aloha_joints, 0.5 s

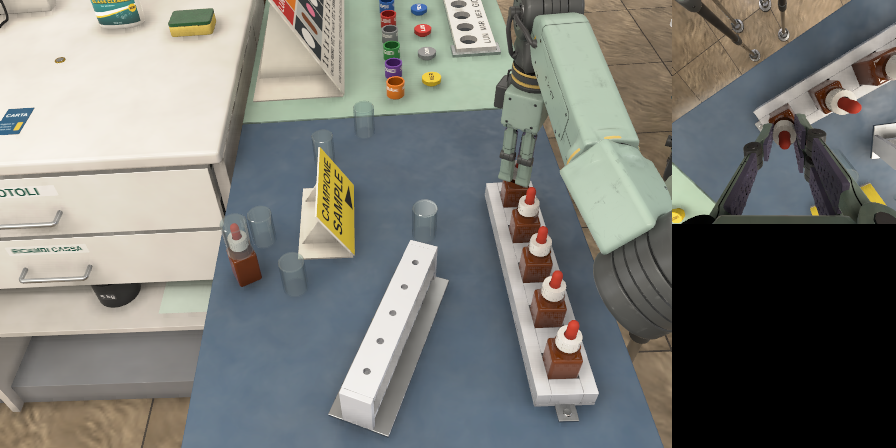R joints -59 103 55 140 54 100 123, 465 -70 96, 0 0 -100, 54 84 0, 25. Torso joints 618. Base. Camera 697 639 715, 5 -70 -71, -100 1 -8
[-1.027, 1.806, 0.967, 2.451, 0.950, 1.743, 2.154, 0.21, 0.618, 0.000, 0.000, 0.000]

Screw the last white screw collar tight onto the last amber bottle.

[-0.995, 1.764, 0.954, 2.454, 0.964, 1.785, 2.509, 0.19, 0.617, 0.000, 0.000, 0.000]
